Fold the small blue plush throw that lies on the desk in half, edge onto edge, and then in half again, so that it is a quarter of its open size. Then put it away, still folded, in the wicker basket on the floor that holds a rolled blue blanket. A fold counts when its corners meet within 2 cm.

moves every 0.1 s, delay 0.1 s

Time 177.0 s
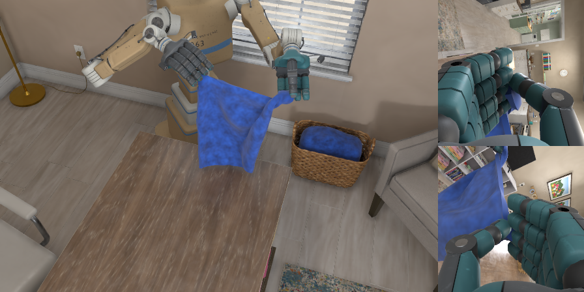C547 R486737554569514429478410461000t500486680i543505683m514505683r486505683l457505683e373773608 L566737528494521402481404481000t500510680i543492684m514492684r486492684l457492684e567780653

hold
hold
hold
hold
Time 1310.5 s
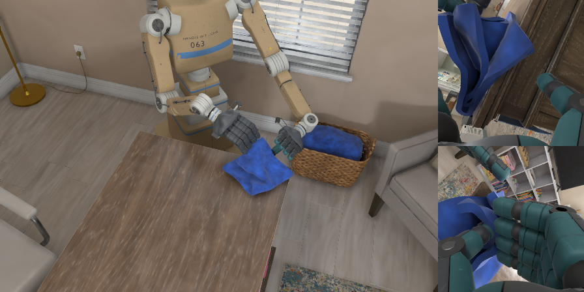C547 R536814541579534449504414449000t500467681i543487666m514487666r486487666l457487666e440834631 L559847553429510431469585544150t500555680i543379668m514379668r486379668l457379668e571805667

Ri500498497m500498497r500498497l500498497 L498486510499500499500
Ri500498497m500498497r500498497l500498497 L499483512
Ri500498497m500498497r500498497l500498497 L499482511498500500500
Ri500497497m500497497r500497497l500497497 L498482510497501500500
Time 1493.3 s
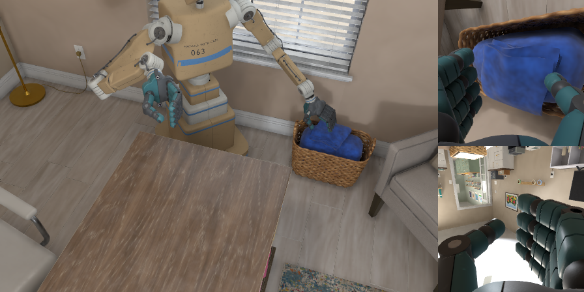C547 R457753517529514405596499530017t500477680i543520684m514520684r486520684l457520684e375791607 L654933690543587477423549541106t500567680i543436684m514436684r486436684l457436684e578843763

L511502498502500504500
L511502498502500504500
L511504498502500504500
L509506498502500503500
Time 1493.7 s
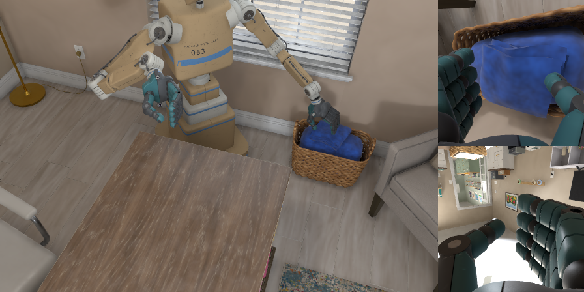C547 R457753517529514405596500530017t500477680i543520684m514520684r486520684l457520684e375790607 L659936688537591480420542543106t500567680i543436684m514436684r486436684l457436684e583842756

L506507498501500502500
L502509499
L500510499
L499509498
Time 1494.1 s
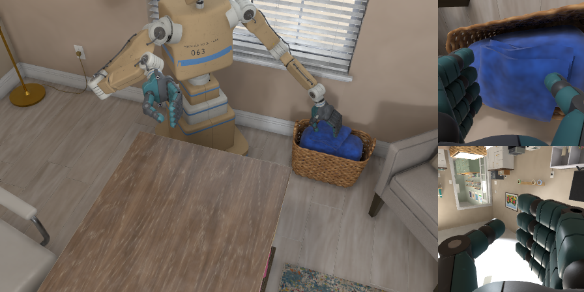C547 R457753517529514405596500530017t500477680i543520684m514520684r486520684l457520684e375790607 L661940687535592481419539544106t500567680i543436684m514436684r486436684l457436684e584842751

L499505499
hold
hold
hold
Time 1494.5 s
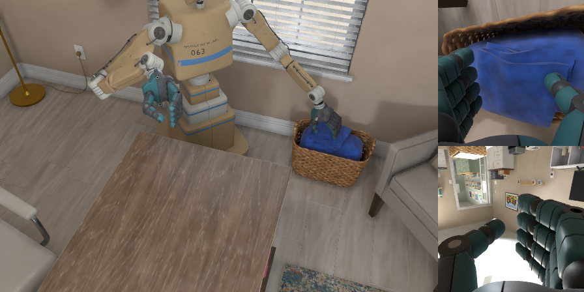C547 R457753517529514405596500530017t500477680i543520684m514520684r486520684l457520684e375790607 L661942687535592482419539544105t500567680i543436684m514436684r486436684l457436684e584843749

L499499499
L499500498
L499500498t500501500
L498500498
L498500498
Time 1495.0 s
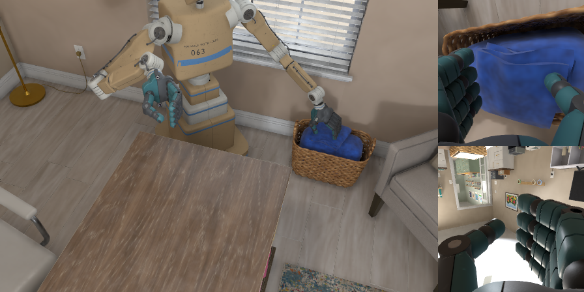C547 R457753517529514405596500529017t500477680i543520684m514520684r486520684l457520684e375790607 L661943686535592482419539544105t500567680i543436684m514436684r486436684l457436684e584843748

L498500497
L498500498
L498501498
hold
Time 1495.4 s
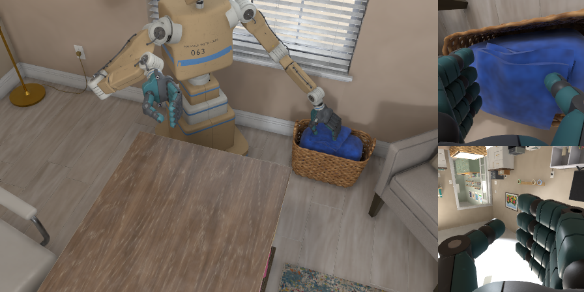C547 R457753517529514405596499530017t500477680i543520684m514520684r486520684l457520684e375790607 L660943685535592482419539544105t500567680i543436684m514436684r486436684l457436684e584844747

hold
hold
L500499503
L501498505
L502498507
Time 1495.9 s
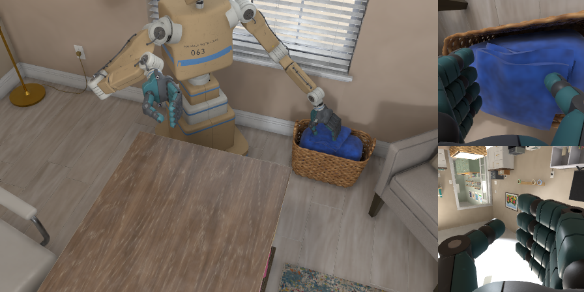C547 R457753517529514405596499530017t500477680i543520684m514520684r486520684l457520684e375790607 L660943685535592482419539544105t500567680i543436684m514436684r486436684l457436684e584843748

L502497506
L501496504
L501496503t500501500
L501495503
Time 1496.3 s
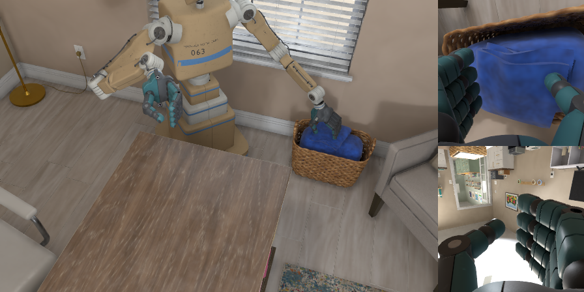C547 R457753517529514405596500530017t500477680i543520684m514520684r486520684l457520684e375790607 L661942687535592481419539544106t500568680i543436684m514436684r486436684l457436684e584843750

L500493501
L499492500
L499493500
L498493500
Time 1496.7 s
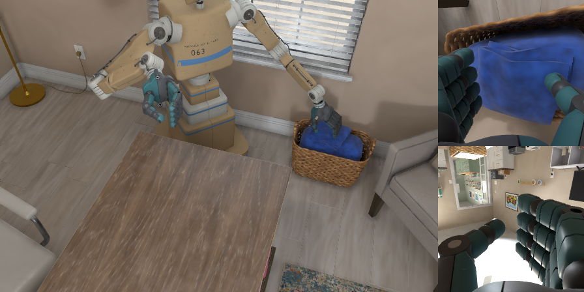C547 R457753517529514405596500529017t500477680i543520684m514520684r486520684l457520684e375790607 L661940687535592481419540543106t500568680i543436684m514436684r486436684l457436684e584842752

L498493500t500499500
L499493499
L499493499
L498493499
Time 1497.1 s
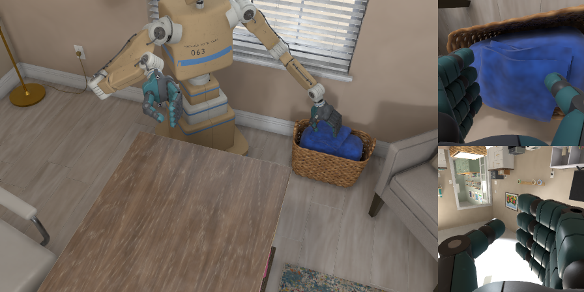C547 R457753517529513405596500530017t500477680i543520684m514520684r486520684l457520684e375790607 L660938687535592481419540543106t500568680i543436684m514436684r486436684l457436684e584842753

L498493500
L499495500
hold
hold
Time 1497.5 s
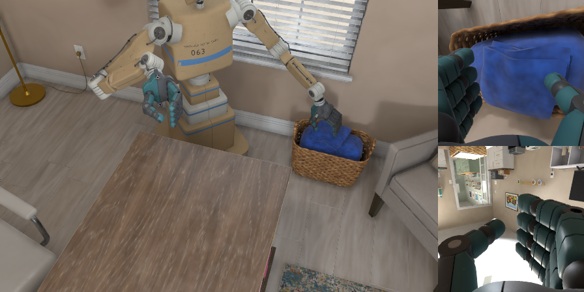C547 R457753517529513405596500529017t500477680i543520684m514520684r486520684l457520684e375790607 L660936687535592481419540543105t500567680i543436684m514436684r486436684l457436684e584841754

L497495500502506500500t500497500i500502500m500502500r500502500l500502500
L494491500505512499500t500492500i500508500m500508500r500508500l500508500
L494489501506514499500t500488500i500511500m500511500r500511500l500511500
L494490501506513499500t500488500i500512500m500512500r500512500l500512500
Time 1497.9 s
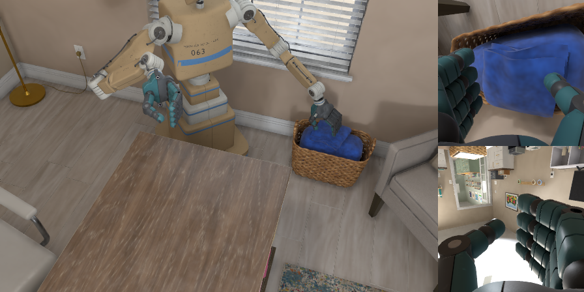C547 R457753517529513405596500529017t500477680i543520684m514520684r486520684l457520684e375790607 L658934687534592482425538554098t500564680i543440684m514440684r486440684l457440684e584841756

L494490500506513499500t500488500i500512500m500512500r500512500l500512500
L494491500506513500500t500488500i500512500m500512500r500512500l500512500
L495491500506514500500t500488500i500512500m500512500r500512500l500512500
L495493500506513499500t500489500i500505500m500505500r500505500l500505500
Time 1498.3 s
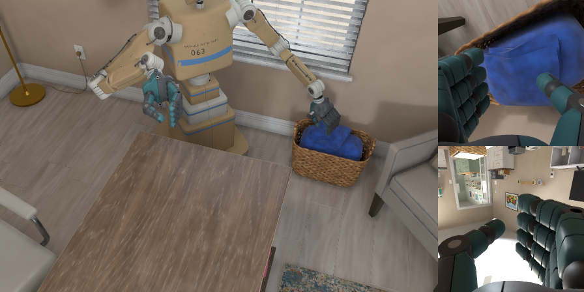C547 R457753517529513405596500529017t500477680i543520684m514520684r486520684l457520684e375790607 L656930687531594484439533572072t500552680i543454684m514454684r486454684l457454684e585840757

L495495500506513499500t500495500i500505500m500505500r500505500l500505500
L496497500507513499500t500495500
L497497499508512499500
L497498499508512499500t500498500
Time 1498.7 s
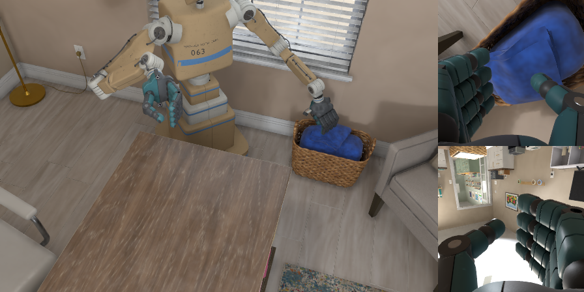C547 R457753517529514405596500529017t500477680i543520684m514520684r486520684l457520684e375790607 L654929687530594487455526586059t500545680i543460684m514460684r486460684l457460684e585840756

L497499499508512499500t500498500
L497500499508512499500
L497499499508512499500
L498499499508512499500
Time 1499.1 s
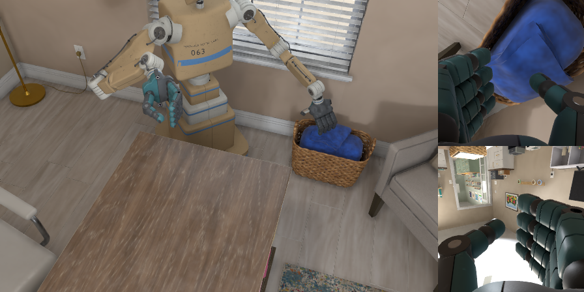C547 R457753517529514405596500529017t500477680i543520684m514520684r486520684l457520684e375790607 L653929686530595493473516595057t500543681i543460684m514460684r486460684l457460684e585842753

L498499499507512499500
L497500500508512498500
L496500500508512498500
L497499499508512499500
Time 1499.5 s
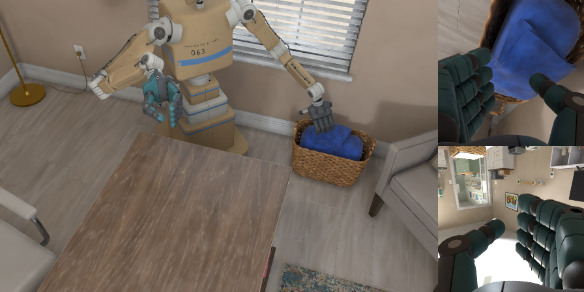C547 R457753517529514405596500529017t500477680i543520684m514520684r486520684l457520684e375790607 L652930686531595499492504600056t500543681i543460684m514460684r486460684l457460684e583843750

L497499499508512499500
L497500499508512499500
L497500500508512499500
L498499500507512498500
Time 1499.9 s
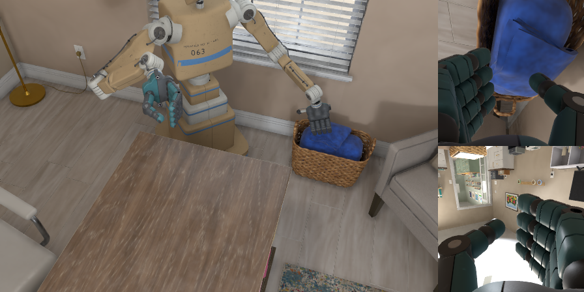C547 R457753517529514405596500529017t500477680i543520684m514520684r486520684l457520684e375790607 L651930685533594504511492599056t500543681i543460684m514460684r486460684l457460684e582845747

L497499499507512498500
L497500499508512499500
L497500499508512499500
L497501499508512499500
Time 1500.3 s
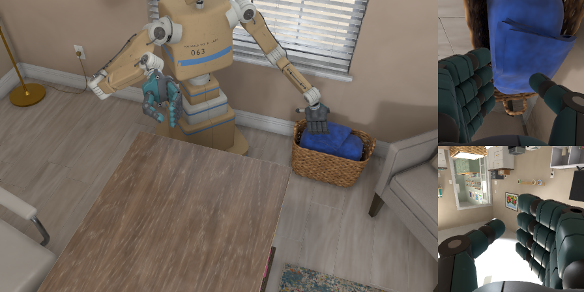C547 R457753517529514405596499529017t500477680i543520684m514520684r486520684l457520684e375790607 L650931685536593508529480594056t500543681i543460684m514460684r486460684l457460684e580847744

L496503499509512498500
L495506499510511498500
L493511499509507498500
L494514499508505498500
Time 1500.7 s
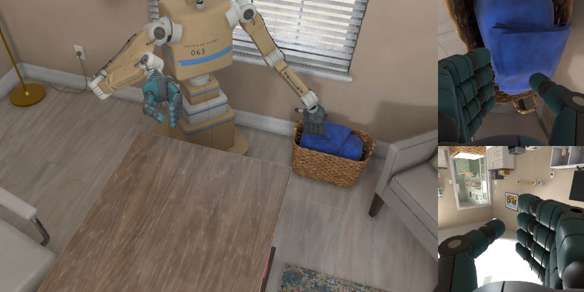C547 R457753517529514405596499529017t500477680i543520684m514520684r486520684l457520684e375790607 L648933685540590515544467584056t500543681i543460684m514460684r486460684l457460684e576849739

L494514499507503498500
L495513499506501498500
L497507500
hold
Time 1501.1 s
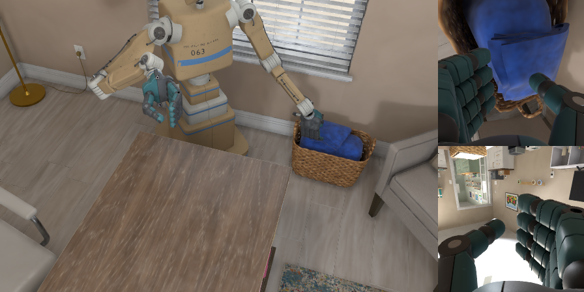C547 R457753517529514405596499529017t500477680i543520684m514520684r486520684l457520684e375790607 L646940684543587522546458578056t500543681i543460684m514460684r486460684l457460684e573851732

L499498501500500500500
hold
hold
L500501502499498500500
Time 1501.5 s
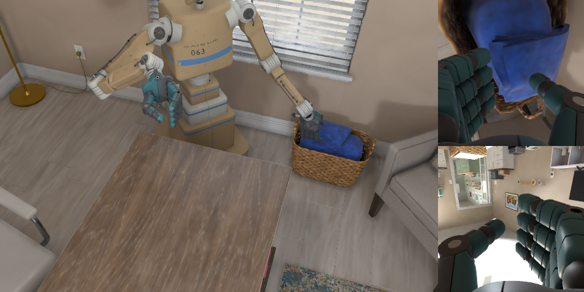C547 R456753517529514405596499529017t500477680i543520684m514520684r486520684l457520684e375790608 L646940684543587522546457578056t500543681i543460684m514460684r486460684l457460684e573851732

L500503503498495501500
L501504504498494501500
L501504503497494501500
L500504504498495501500
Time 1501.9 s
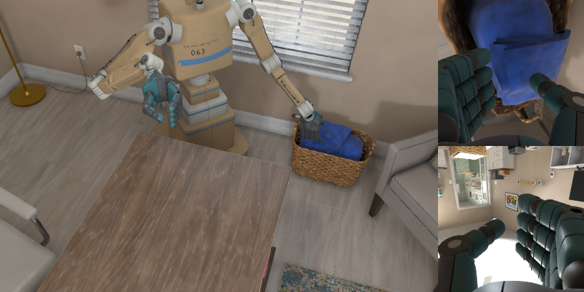C547 R457753517529514405596499530017t500477680i543520684m514520684r486520684l457520684e375790608 L646942685541588523540460582056t500543681i543460684m514460684r486460684l457460684e574851731

L500503504498495501500
L500504504498496501500
L500504504498497501500
L500504503499498500500
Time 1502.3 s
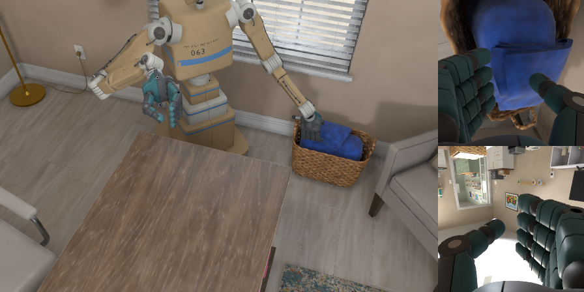C547 R457753517529514405596499530017t500477680i543520684m514520684r486520684l457520684e375790608 L646944687538590523535463586056t500543681i543460684m514460684r486460684l457460684e575850731

L501504503499498500500
L500505503498498501500
L501504503
hold
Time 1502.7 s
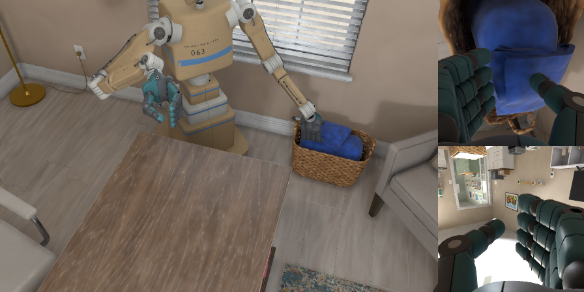C547 R457753517529514405596499530017t500477680i543520684m514520684r486520684l457520684e375790608 L646947688536590523533465588056t500543681i543460684m514460684r486460684l457460684e575850730

hold
L499498501
L499498501500499500500
hold
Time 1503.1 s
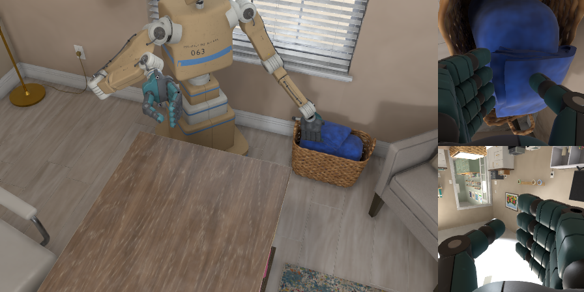C547 R457753517529514405596499529017t500477680i543520684m514520684r486520684l457520684e375790608 L647947688536590523532465588056t500543681i543460684m514460684r486460684l457460684e575850730

L500499500
hold
hold
L500499501
L500501501
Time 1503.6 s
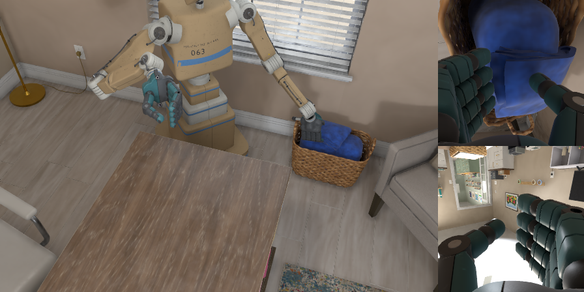C547 R457753517529514405596499530017t500477680i543520684m514520684r486520684l457520684e375790608 L647947688536590523532465588056t500543681i543460684m514460684r486460684l457460684e576850730

L500501502
L500501502
L500501502
L500501501
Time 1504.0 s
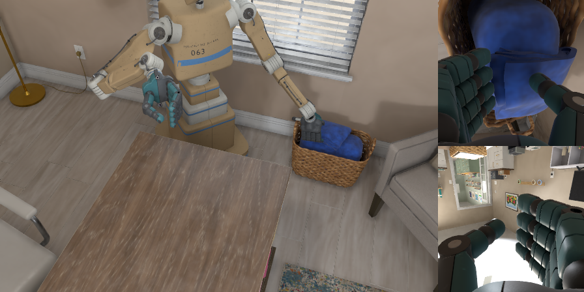C547 R457753517529514405596499530017t500477680i543520684m514520684r486520684l457520684e375790608 L647949688536590523532465588056t500543681i543460684m514460684r486460684l457460684e576849729

L500501501
L500501501e501496493
Le501496493
L500499501
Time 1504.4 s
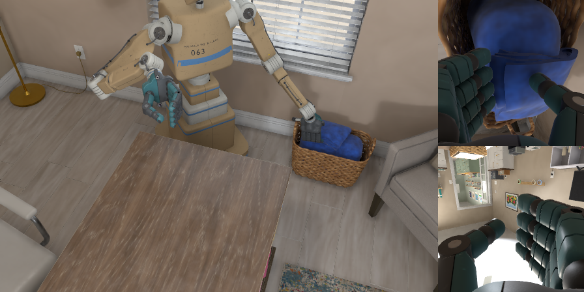C547 R457753517529513405596499529017t500477680i543520684m514520684r486520684l457520684e375790608 L647950689536590523532465588056t500543681i543460684m514460684r486460684l457460684e576849728

hold
hold
hold
L500499502
L500500502
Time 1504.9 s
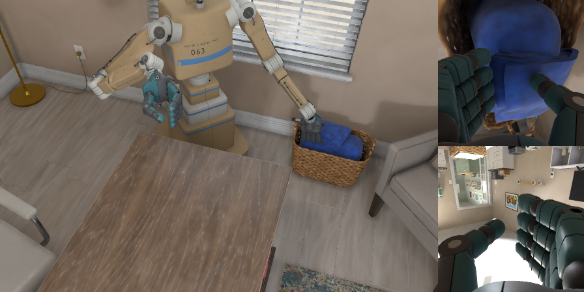C547 R457753517529514405596499530017t500477680i543520684m514520684r486520684l457520684e375790608 L647950689536590523532465588056t500543681i543460684m514460684r486460684l457460684e576849728

L500501502
L500500502
hold
hold
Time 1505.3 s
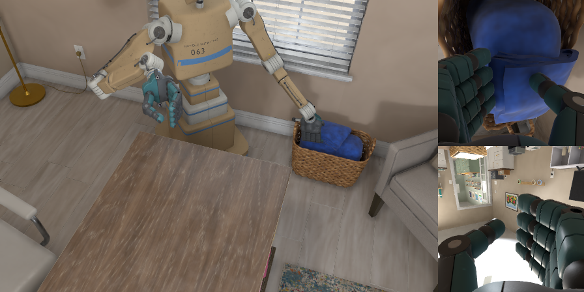C547 R457753517529514405596499530017t500477680i543520684m514520684r486520684l457520684e375790608 L647951689536590523532465588056t500543681i543460684m514460684r486460684l457460684e576849728

hold
Lt500492500
hold
hold
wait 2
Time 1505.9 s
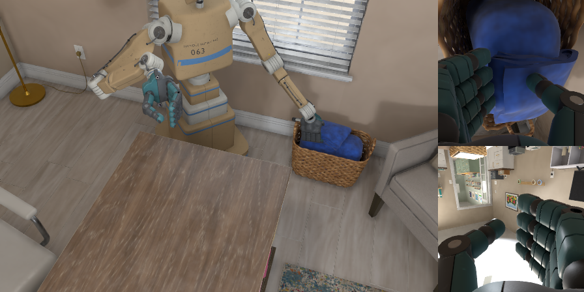C547 R457753517529514405596499530017t500477680i543520684m514520684r486520684l457520684e375790608 L647951689536590523532465588050t500536681i543460684m514460684r486460684l457460684e576849728

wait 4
L500500501499500500500
L500501501498500501500
hold
hold
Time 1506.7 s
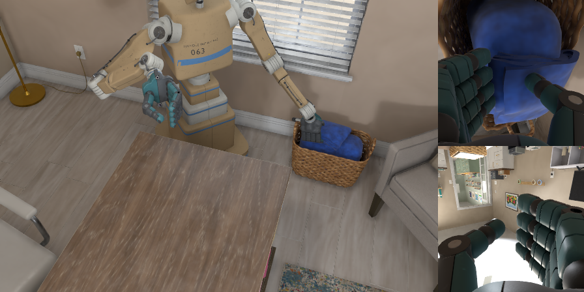C547 R457753517529514405596499530017t500477680i543520684m514520684r486520684l457520684e375790608 L647951690536591522532466588049t500535681i543460684m514460684r486460684l457460684e576849729

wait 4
L499500501
hold
hold
hold
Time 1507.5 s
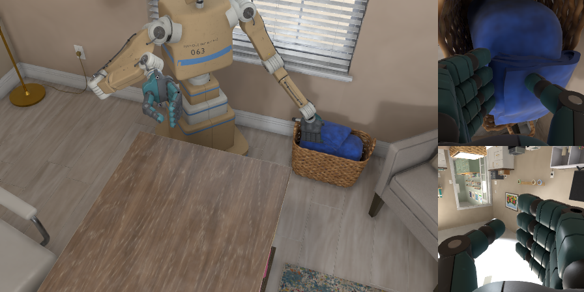C547 R457753517529514405596499530017t500477680i543520684m514520684r486520684l457520684e375790608 L647951690536591522533466588049t500535681i543460684m514460684r486460684l457460684e576849729

Lt500491500
hold
hold
hold
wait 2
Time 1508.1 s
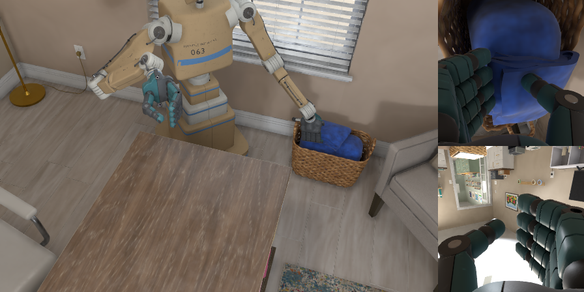C547 R456753517529514405596499530017t500477680i543520684m514520684r486520684l457520684e375790608 L647951690536591522532466588042t500529681i543460684m514460684r486460684l457460684e576849729

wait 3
Lt500492500
hold
Lt500491500
Lt500492499
hold
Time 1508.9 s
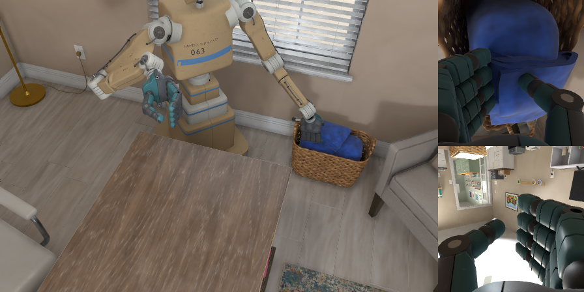C547 R456753517529514405596499530017t500477680i543520684m514520684r486520684l457520684e375790608 L647951690536591522532466588037t500523681i543460684m514460684r486460684l457460684e576849729

hold
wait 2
L499501500499500500500
hold
hold
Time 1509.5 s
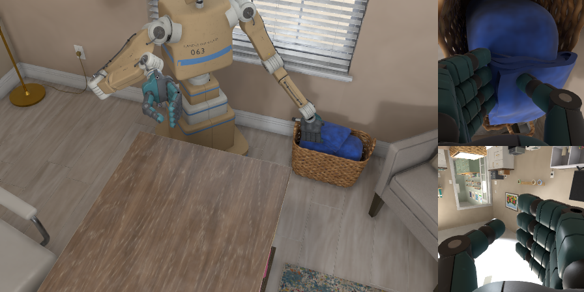C547 R456753517529514405596499529017t500477680i543520684m514520684r486520684l457520684e375790608 L647951690536591522532466588035t500522681i543460684m514460684r486460684l457460684e576849729

hold
L500500500501500500500
L500499499503500499500
L499499499504500499500
L499498499504500498500
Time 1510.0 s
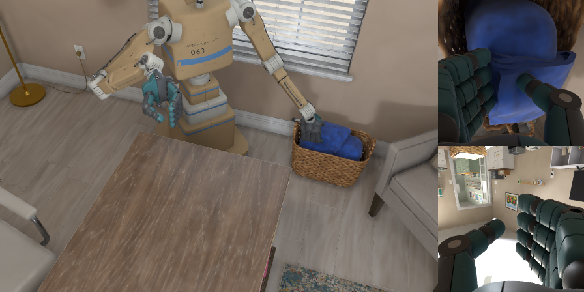C547 R456753517529514405596499529017t500477680i543520684m514520684r486520684l457520684e375790608 L647951689537590525532463587035t500522681i543460684m514460684r486460684l457460684e575849726

L499498499504500498500
L499498499504500499500
L500497499504500499500
L500497498504500498500
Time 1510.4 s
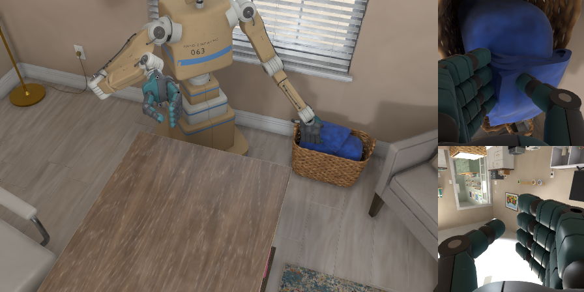C547 R457753517529514405596499530017t500477680i543520684m514520684r486520684l457520684e375790608 L647951689539587530531457584034t500521681i543460684m514460684r486460684l457460684e575848721

L499497499505500498500
L499497499505500498500
L499497499504500498500
L499497499504500499500
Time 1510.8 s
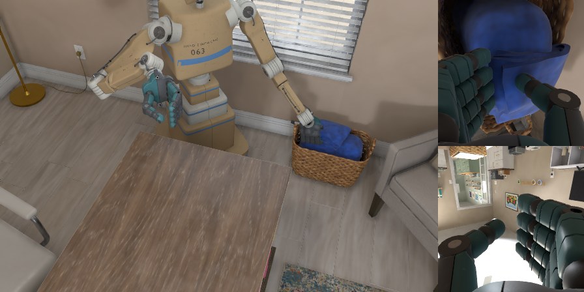C547 R457753517529514405596499529017t500477680i543520684m514520684r486520684l457520684e375790608 L647950688542583536530450581033t500519681i543461684m514461684r486461684l457461684e574848716

hold
hold
hold
hold
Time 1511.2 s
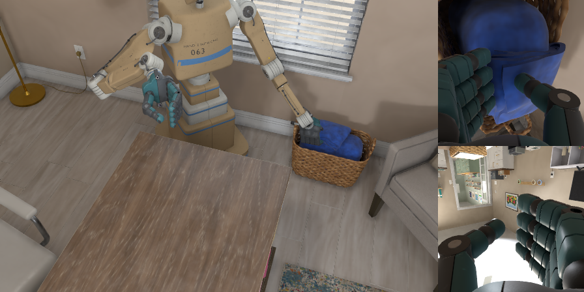C547 R457753517529514405596499530017t500477680i543520684m514520684r486520684l457520684e375790608 L647950688542582539530447580032t500519681i543461684m514461684r486461684l457461684e575847713

hold
hold
L500497501
hold
L500498502
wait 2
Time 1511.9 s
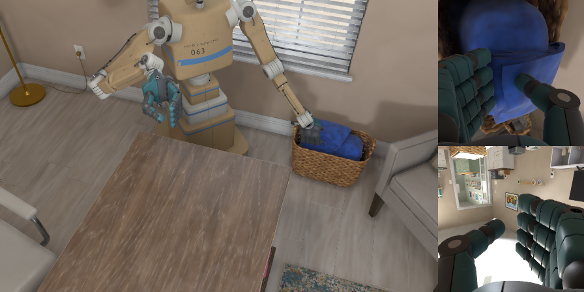C547 R457753517529514405596499530017t500477680i543520684m514520684r486520684l457520684e375790608 L647950688542582539530447580032t500519681i543461684m514461684r486461684l457461684e575847714

hold
L499497499500500499500
L499497498500501498500
L498496498
L498496499499501499500
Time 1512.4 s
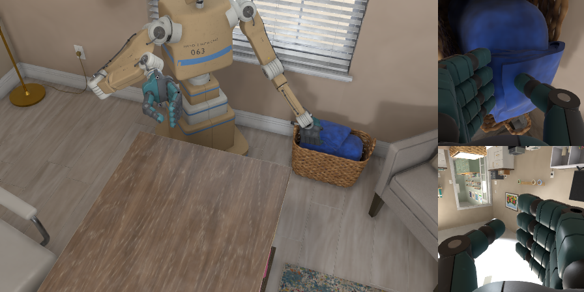C547 R457753517529514405596499529017t500477680i543520684m514520684r486520684l457520684e375790608 L647949687544581539529447579032t500519681i543461684m514461684r486461684l457461684e574848714

L498497499
L498498500500501499500
L499497499
hold
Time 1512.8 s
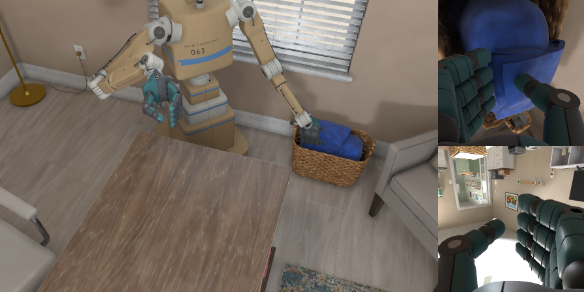C547 R457753517529514405596499530017t500477680i543520684m514520684r486520684l457520684e375790608 L646948687545581537530447579032t500519681i543461684m514461684r486461684l457461684e573849716

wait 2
Lt500506500
hold
Lt500507500
Lt500507500
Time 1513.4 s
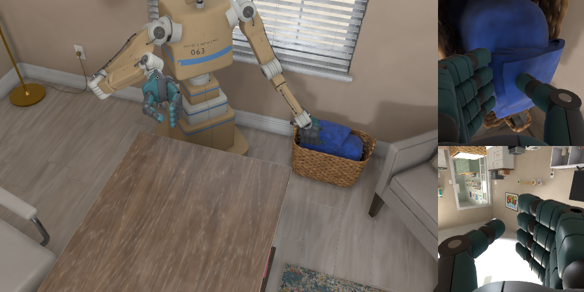C547 R457753517529514405596499530017t500477680i543520684m514520684r486520684l457520684e375790608 L646948687545581538530447579036t500522681i543461684m514461684r486461684l457461684e573849716

Lt500508500
Lt500508500
Lt500508500
Lt500509500
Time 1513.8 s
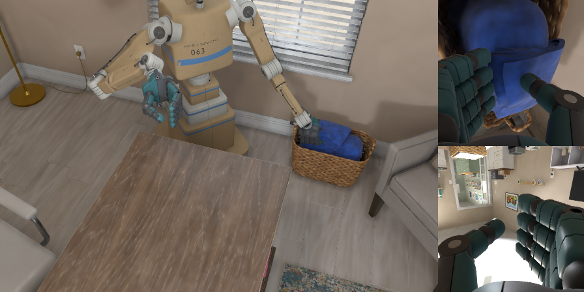C547 R457753517529514405596499530017t500477680i543520684m514520684r486520684l457520684e375790608 L646948687545581538530447579044t500530681i543461684m514461684r486461684l457461684e573849716

Lt500509500
Lt500509500
Lt500508500
hold
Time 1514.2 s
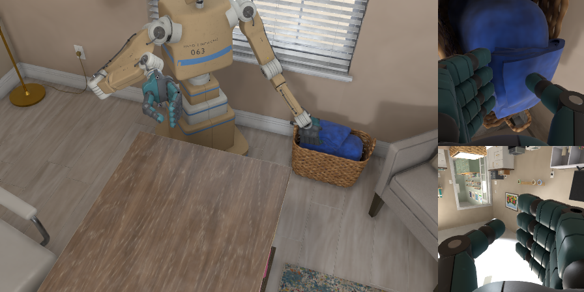C547 R457753517529514405596499530017t500477680i543520684m514520684r486520684l457520684e375790608 L646948687545581537530447579052t500539681i543461684m514461684r486461684l457461684e573849716

hold
L499500500
L499501500500499500500
L499501499
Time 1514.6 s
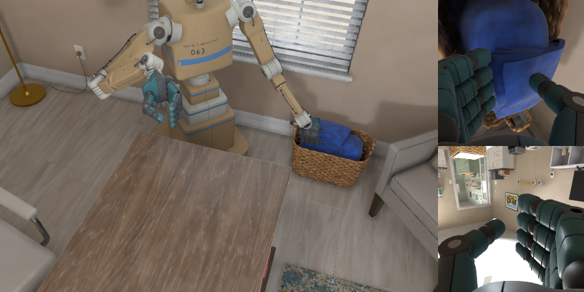C547 R456753517529514405596499530017t500477680i543520684m514520684r486520684l457520684e375790608 L646949687545581538529447579056t500543681i543461684m514461684r486461684l457461684e573848715

L499501500
L499501501501499500500
L500501501
L500500500
